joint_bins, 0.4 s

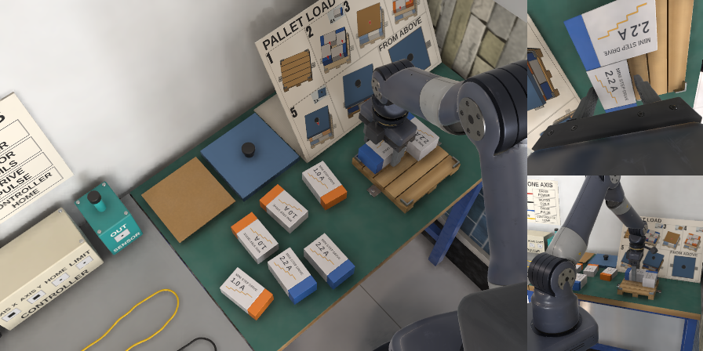R joints -11 47 82 0 51 70, 538 98 48, 0 0 -100, -85 -52 0, 68. Torso joints 530. Camera -82 361 1108, 49 -1 -87, -14 -99 -7

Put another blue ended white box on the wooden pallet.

120 107 133 128 145 106 157 128
